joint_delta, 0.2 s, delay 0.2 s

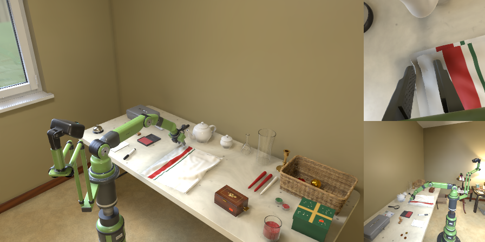R joints -51 81 46 -2 23 -11, 437 540 32, 34 45 -83, 80 -60 0, 31. Camera 363 -1301 1153, 3 89 -45, 100 -4 0

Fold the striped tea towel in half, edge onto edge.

R501530478522477491500
